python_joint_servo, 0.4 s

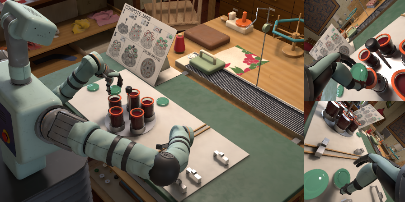R joints 50 79 -65 108 91 -37 4, 464 -278 65, 0 0 -100, 70 71 0, 72, tips 13 -3 105, 18 82 105, 3 82 105. L joints 34 10 -19 121 56 -150 101, 468 138 148, 1 0 -100, -97 -25 -1, 53, tips 13 -7 104, 18 -72 105, 3 -73 105. Torso joints 259. Base. Camera -345 -1130 1195, 50 62 -60, 77 -63 -1
right.servo_j([0.873, 1.387, -1.142, 1.892, 1.595, -0.639, 0.066])
right.gripper.move(0.072)
right.move_thumb(0.013, -0.003, 0.105)
right.move_index(0.018, 0.082, 0.105)
right.move_middle(0.003, 0.082, 0.105)
left.servo_j([0.587, 0.181, -0.327, 2.113, 0.984, -2.620, 1.755])
left.gripper.move(0.053)
left.move_thumb(0.013, -0.007, 0.104)
left.move_index(0.018, -0.072, 0.105)
left.move_middle(0.003, -0.073, 0.105)
torso.move(0.259)
base.move(0.000, 0.000, 0.000)

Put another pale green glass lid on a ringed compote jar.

right.move_thumb(0.013, -0.003, 0.104)
right.move_index(0.017, 0.083, 0.106)
right.move_middle(0.004, 0.082, 0.105)
left.servo_j([0.577, 0.154, -0.356, 2.105, 0.955, -2.633, 1.776])
left.gripper.move(0.038)
left.move_thumb(0.014, -0.024, 0.103)
left.move_index(0.018, -0.060, 0.104)
left.move_middle(0.004, -0.068, 0.104)
